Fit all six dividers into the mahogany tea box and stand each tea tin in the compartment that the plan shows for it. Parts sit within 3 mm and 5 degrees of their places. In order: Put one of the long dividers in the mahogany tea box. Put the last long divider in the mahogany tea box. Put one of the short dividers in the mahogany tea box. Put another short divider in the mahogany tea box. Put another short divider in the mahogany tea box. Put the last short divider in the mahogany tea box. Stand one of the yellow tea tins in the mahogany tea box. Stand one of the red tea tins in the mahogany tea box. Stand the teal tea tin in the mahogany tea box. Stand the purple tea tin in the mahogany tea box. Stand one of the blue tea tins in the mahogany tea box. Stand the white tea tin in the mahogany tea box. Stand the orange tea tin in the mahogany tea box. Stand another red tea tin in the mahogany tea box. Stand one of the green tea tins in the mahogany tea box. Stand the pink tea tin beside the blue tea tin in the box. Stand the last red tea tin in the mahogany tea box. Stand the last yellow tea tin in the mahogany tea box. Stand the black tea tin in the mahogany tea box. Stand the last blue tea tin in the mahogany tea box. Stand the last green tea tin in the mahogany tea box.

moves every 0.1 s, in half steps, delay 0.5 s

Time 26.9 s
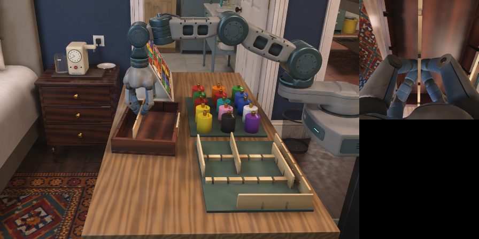C525 R471622534500600502567501426005t500489656i512500656m500512656r488500656e543551537

R500512500i474499483m501473481r525499484
R500512500i474499483r525499484
R500512500i474499483r525499484
R500512500i475499483r525499484
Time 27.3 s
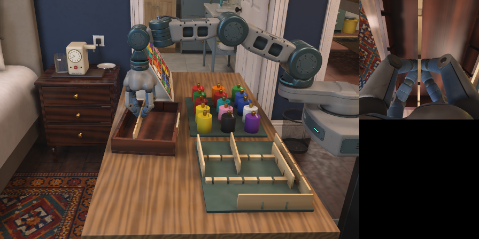C525 R471625534500600502567502426005t500489656i512500656m500512656r488500656e543552537

R500500500500500500500i475499483r525499484
Ri475499483r525499484
Ri475499483r525499483
Ri475499483r525499483
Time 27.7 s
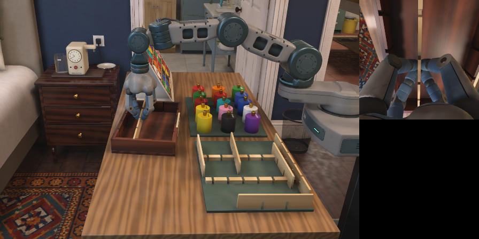C525 R471626534500600502567502426005t500489656i512500656m500512656r488500656e542552537

Ri475499483r525498483
Rt500515492i475498483r525498483
Rt500518490i471499480m501470478r528499480
R498498500496500500500t500524484i463499470m500462468r537499470
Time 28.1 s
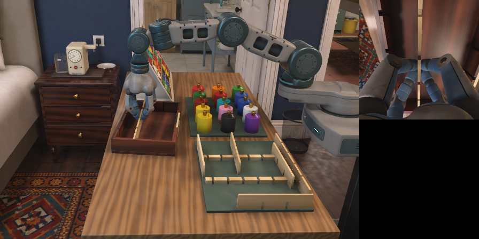C525 R471626534500600503567502426005t500489656i512500656m500512656r488500656e543552537

R500494502t500525483i462499468m500461466r538499468
R500490502494500500500i462499468r538499468
R498488500490500500500i462499468r538499468
R498488500490500500500i462499468r538499468
R500488502490500500500i462499468r538499468
R500488500490500500500i462499468r538499468
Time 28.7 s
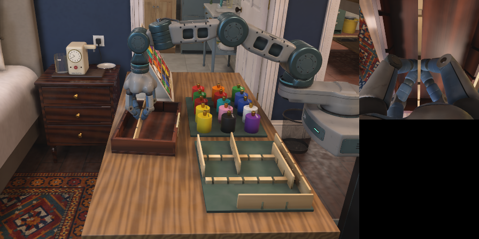C525 R471626534500600502567502425004t500489656i512500656m500512656r488500656e543552538

R500490502490500502500i462499468r538499468
Ri462499468r538499468
R500496500494500500500i462499468r538499468
Ri462498468r538498468
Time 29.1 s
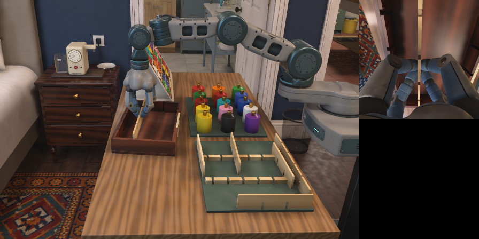C525 R471623534500600496567497425004t500489656i512500656m500512656r489500656e543551541

R500502500i462498468r538498468
R500504500i462498468r538498468
Ri462498469r538498468
R500504500i462498469r538498468
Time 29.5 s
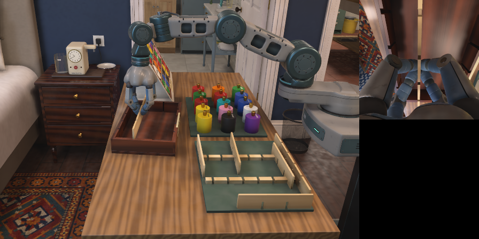C525 R471622534499600492567495426004t500489656i512500655m500512656r489500656e542552544

R500504500498500502500i462498468r538498467
Ri462498468r538498467
Ri462498468r538498467
Ri462498469r538498468
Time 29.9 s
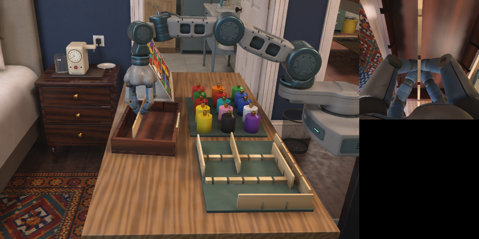C525 R471622534500600491567494426004t500489656i512500655m500512656r489500656e542553544

Ri462498469r538498468
Ri462498469r538498468
Rt500524484i462498469r538498468
R500502500i462498469r538498468
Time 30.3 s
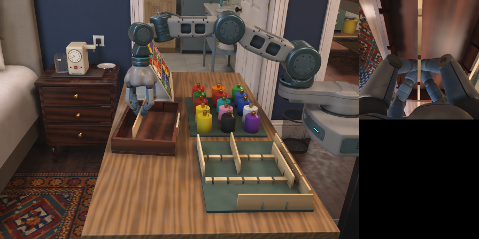C525 R471622534499600491567494426004t500489656i512500655m500512656r489500656e542552544

R500504500i462498469r538498468
R500508500i462498469r538498468
R500510500i462498469r538498468
R500510498i462498469r538498468
R500510498i462498469r538498468
R500510498502500500500i462498469r538498468
R498510498i462498469r538498468
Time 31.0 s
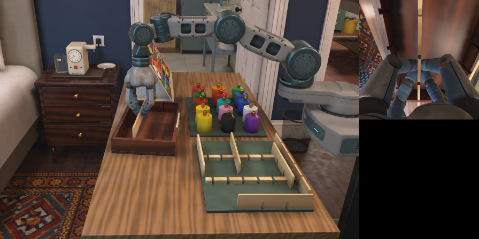C525 R471623534499600491567494426004t500489656i512500656m500512656r489500656e542551545

R500510498502500500500i462498469r538498468
R500512498i462498469r538498468
R500510498i462498469r538498468
R500510498i462498469r538498467
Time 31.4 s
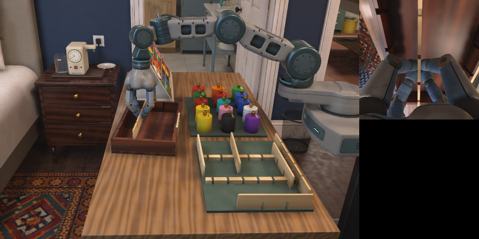C525 R471626534499600491566494426004t500489656i512500656m500512656r489500656e542551545

R500510498i462498469r538498467
R500510500i462498469r538498467
R500508498i462498469r538498468
R500508498i462498468r538498467
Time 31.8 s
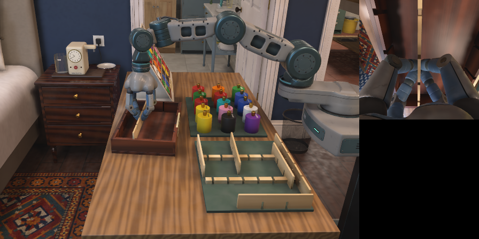C525 R471628534499600491566494425004t500489656i512500656m500512656r489500656e542552544

R500508500i462498469r538498467
R500510498i462498469r538498467
R500510500i462498469r538498467
R500508500i462498469r538498467
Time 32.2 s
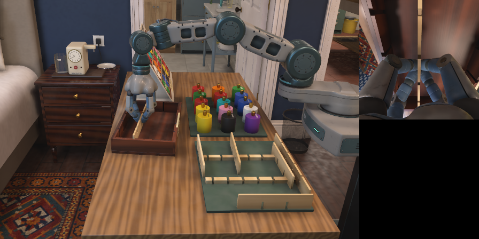C525 R471630534499600492566494425004t500489656i512500656m500512656r489500656e542552544

Ri462498469r538498467
Ri462498469r538498467
Ri462498469r538498467
Ri462498469r538498467
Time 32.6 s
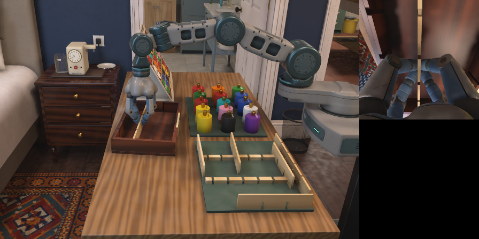C525 R471631534499600492567495426004t500489656i512500655m500512656r489500656e542553544

R500508500i462498469r538498467
R500510500i462498469r538498467
Ri462498469r538498467
Ri462498469r538498467
Ri462498469r538498467
Ri462498469r538498467
Ri462498469r538498467
Ri462498469r538498467
Ri462498469r538498467
R500508500i462497469r538498467
R500506500i462497469r538498467
R500502500i462497469r538498467
R500498502i462497469r538498467
Ri462497469r538497467
Ri462497468r538497466
Ri462497468r538497466
Ri462497469r538497467
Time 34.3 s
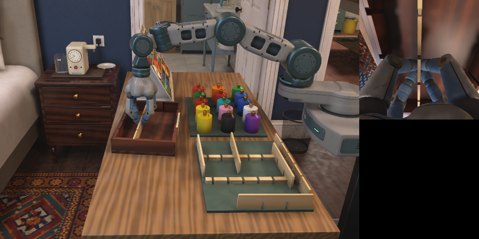C525 R471631534499600492566495425004t500489656i512500655m500512656r489500656e542553544

Ri462497469r538497467
Ri462497469r538497467
Ri462497468r538497466
R500502500i462497468r538497466
R500504500t500519488i468498476m500467474r533498474
Rt500508496i487499493m500486492r514499492
Rt500499500i501500500m500501500r499500500
Rt500497500i503500500m500503500r497500500
Rt500495500i505500500m500505500r495500500
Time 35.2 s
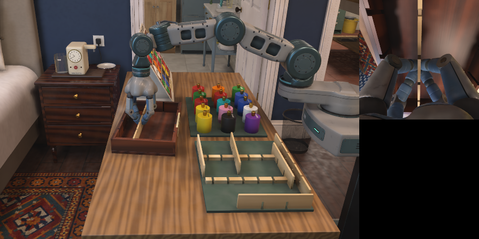C525 R471631534499600492566495425004t500489656i512500655m500512656r489500656e542553544

Rt500493500i506500500m500506500r494500500
Rt500493501i507500501m500507501r493500501
Rm500505501
R500498500t500498501i502500501m500502501r497500501
R500490500
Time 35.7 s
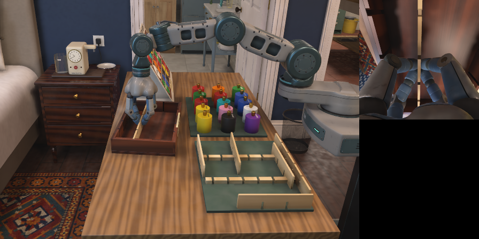C525 R471631534499600492566495425010t500486656i515500656m500515656r485500656e542553544

R500480500
R504470498
R510460496502500500500
R528450489504498498500
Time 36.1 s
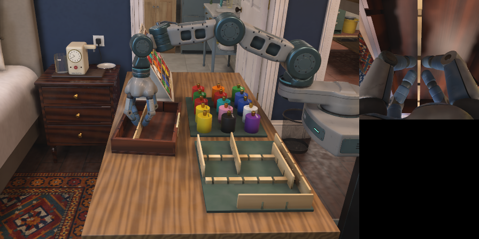C525 R471632534499600492566494425024t500479657i522500657m500521657r479500657e542553544

R548446481506498498500
R563444474508498498500
R569446474510498498500
R548466483
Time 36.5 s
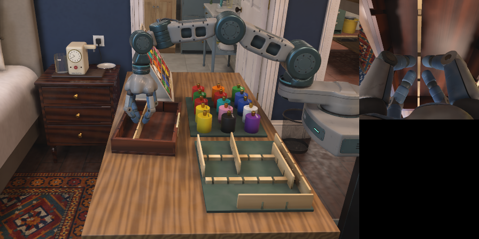C525 R472627534499600492566495425024t500478657i521500657m500521657r478500657e543550544

R520488494
hold
hold
R538488489502498500500
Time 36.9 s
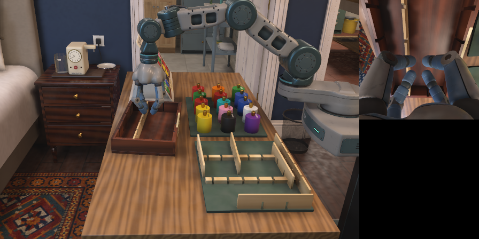C525 R482616530500600496567498426024t500478657i521500657m500521657r478500657e554534540

R576480480504498500500t500501500i499500500m500499500r501500500
R595482476t500504499i494500498m500494498r506500498
R595492476502498500500t500501500i499500500m500499500r501500500
R595500478m500501500
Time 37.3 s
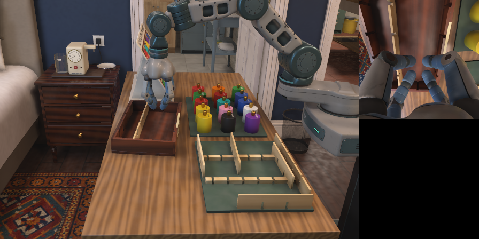C525 R486613529500600498568499426024t500478657i521500657m500521657r478500657e556532540

R597498476500498498500t500499500i501500500m500501500r499500500
R597498476i501500501m500501501r499500501
R593500476500496498500
R593500476
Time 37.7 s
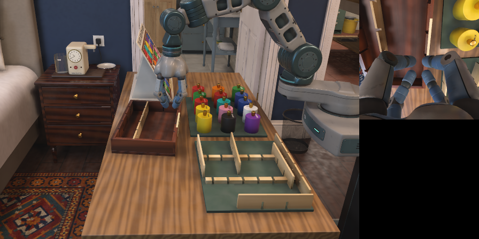C525 R504610524499600501569501427018t500481657i518500656m500518657r481500657e571521540

R595498474i499500500m500499500r501500500
R597498474500498498500t500503499i494500497m500494497r506500497
R597500474t500499501i499500500m500499500r501500500
R597500474500496498500t500500501
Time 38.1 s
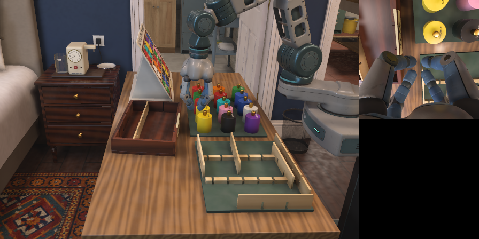C525 R522610519499600501569501428021t500480657i520500657m500520657r480500657e586514542

R597498474i502500501m500501501r499500501e551498535
R597496476t500501500m500501500
R593498476498498496500e531504541
R581508478
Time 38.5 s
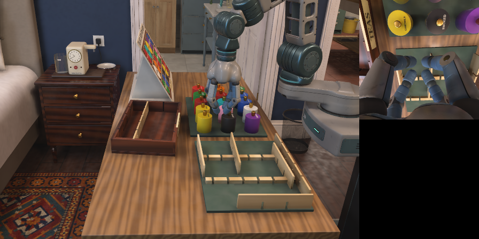C525 R543610514499600501571501429017t500481657i518500657m500518657r482500657e601511546

R570518482500498498500e499500524
R554530487
R542538491
R534542489
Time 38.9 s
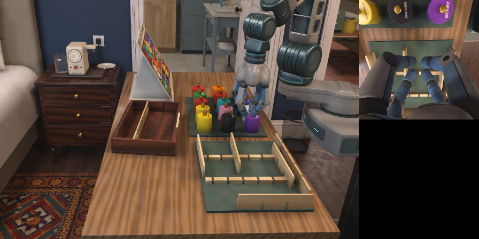C525 R563609509499600501572501431019t500481658i519500657m500518657r481500657e611511554

R532540491
R528532495
R520524498
R510512498
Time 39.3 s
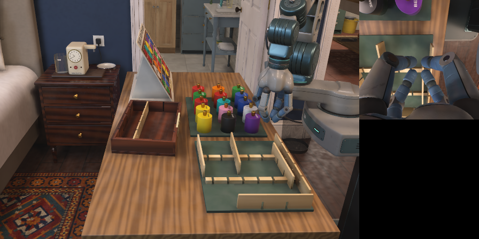C525 R577614506499600501573501431019t500481657i519500657m500519657r481500657e610511557

hold
hold
hold
hold
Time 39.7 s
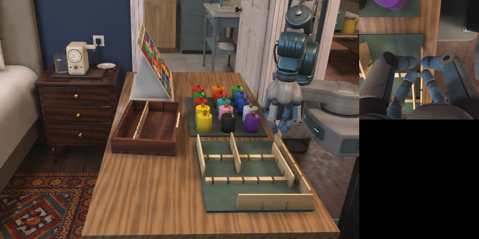C525 R583622504500600501573501431019t500481657i519500657m500519657r481500657e607510553

R500506498
R500510498500498500500
R498516498
R498520498
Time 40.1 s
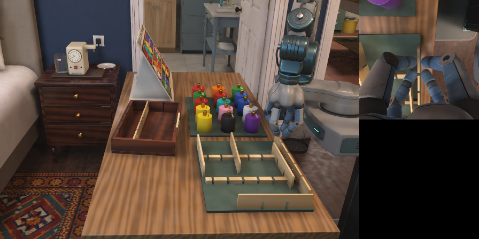C525 R584623504500600500573500431019t500481657i519500657m500519657r481500657e607510553

R500522498498498500500
R500522498
R500518500500500500500
R500512500e496508494
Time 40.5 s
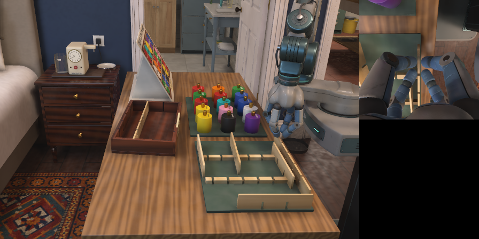C525 R584624503500600500573500432019t500481657i519500657m500519657r481500657e606510551

R500506500
R500502502
hold
Rt500505500i495500500m500496500r505500500
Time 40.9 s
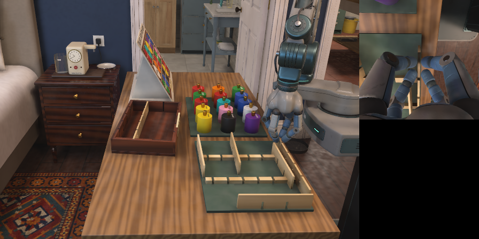C525 R584629503500600500574500433019t500481657i519500657m500519657r481500657e604511547

hold
Rt500505500r505500500
Rt500505500i500500499m500496500r501500500
Rt500506497i491500495m500492496r509500495
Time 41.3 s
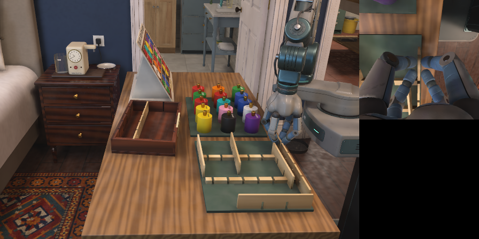C525 R584630503500600500574500433019t500481657i519500657m500519657r481500657e604511547

Rt500516489i474500483m500475484r526500483
Rt500525481i460500470m500462470r539500469
Rt500527480i459500467m500460467r540500467
Rt500525482i461500468m500462468
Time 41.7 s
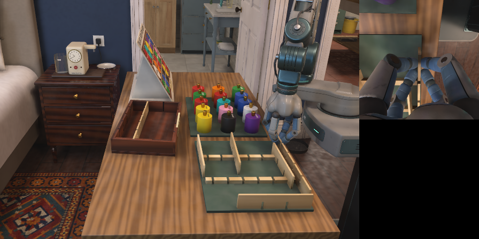C525 R584630503500600500574500433011t500486658i516500658m500516658r485500658e604511547

Rr538500468
hold
hold
R500494500
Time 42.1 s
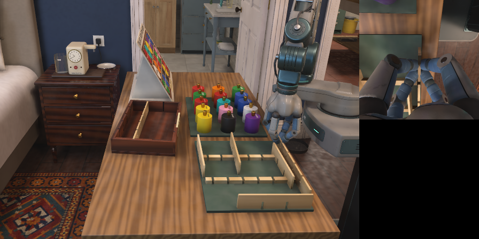C525 R584630503500600500574500432004t500489655i512500655m500512656r489500656e604511547

R500486500
R500478500498500500500
R500472500
R498462500
R498450500e525498533
R496442500
R500440502
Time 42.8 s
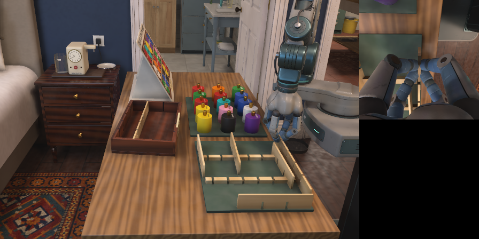C525 R584628503500600500574500432004t500489655i512500655m500512656r489500656e605511549

R494448496
R496462496
R500478502
hold
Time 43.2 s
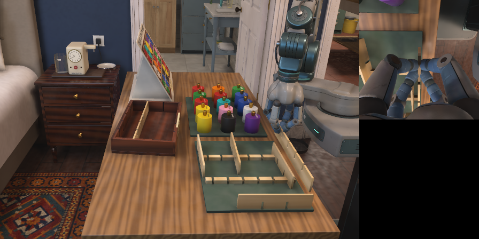C525 R584616504500600499574500432004t500489655i512500655m500512656r489500656e609511556

hold
hold
R482500510498500500500
R462500521498502500500
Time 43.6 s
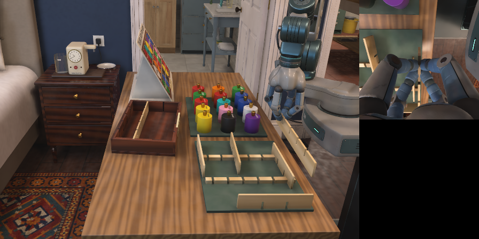C525 R583609503500600499574500432004t500489655i512500655m500512656r489500656e612510561

R443500531
R431498538500502500500
R423498542500504500500
R423498544498504500500
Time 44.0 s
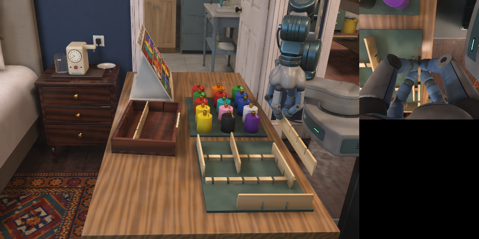C525 R580609504500600499574499432004t500489655i512500655m500512656r489500656e612510561

R425500546
R425500544500504502500
R425500544500504502500t500524483i462500469m500462467
R423498542500504502500
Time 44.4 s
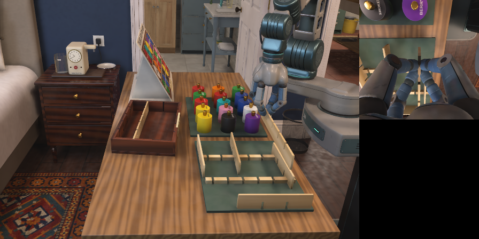C525 R568609511501600499572498431004t500489655i512500655m500512656r489500656e610511560

R421498544500504502500
R419498544500504502500
R419500544
R421498544498504502500
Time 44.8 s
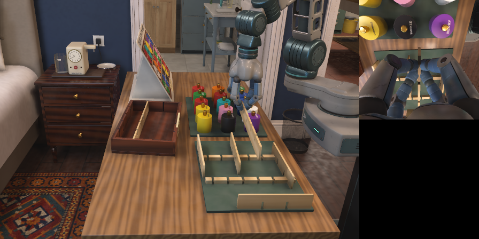C525 R551609521501600498571498429004t500489655i512500655m500512656r489500656e605512558

R423498544
R423498544500504502500
R425500544
R427502542500504502500
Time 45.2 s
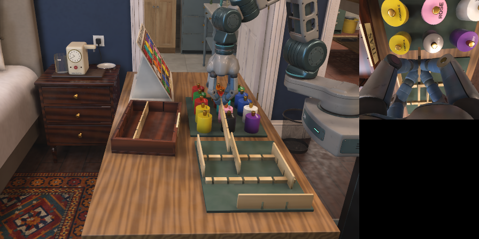C525 R532609532501600497569498427004t500489655i512500655m500512655r489500656e595514557

R433506542
R439508541
R447512543e458532515
R449516543
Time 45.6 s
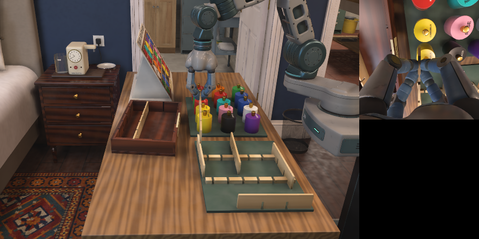C525 R516608541501600497567497426004t500489655i512500655m500512655r489500656e583518558

R451516545
R451516541
R455516539
R457516537
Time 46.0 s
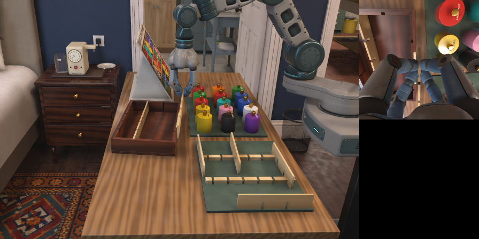C525 R503611550501600497566497425004t500489655i512500655m500512655r489500656e573525560

R467518529
R478518519
R486516510t500523484i462501469r538501468
R492512506
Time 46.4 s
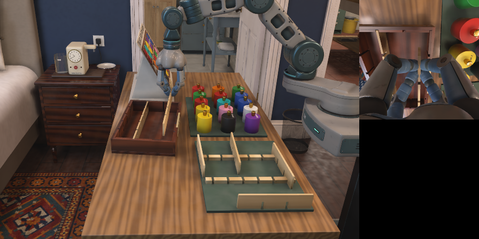C525 R493614559500600497566497425004t500489655i512500655m500512655r489500656e564532562

R496506502
hold
R500500500
hold
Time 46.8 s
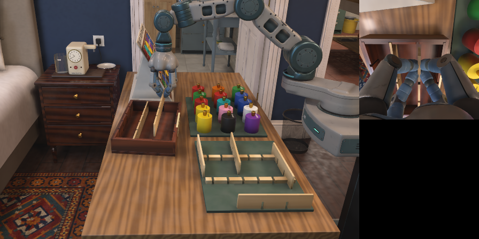C525 R489618563500600497566498425004t500489655i512500655m500512655r489500656e559537564

hold
hold
R502500500
R502504502i462501469m501461466r538501468
R502506502498500498500
